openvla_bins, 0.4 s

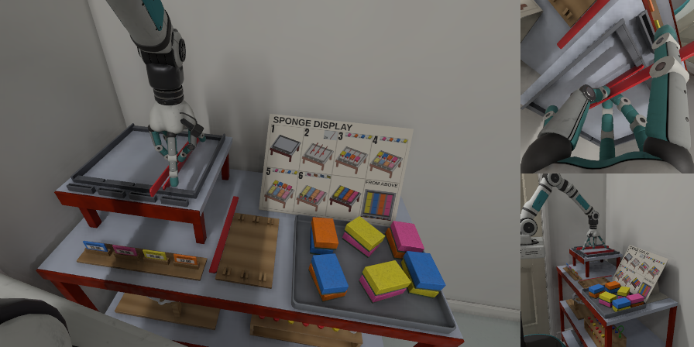R -207 -44 638, -8 77 63, -99 -16 6, 1, tips 0 -6 146, 96 -31 142, 6 8 147, -5 8 148, -96 -31 142. Base. Camera 596, 5 -78 -62

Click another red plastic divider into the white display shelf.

80 109 147 129 127 129 0 128 128 128 128 128 128 128 128 128 128 128 128 128 128 128 128 128 128
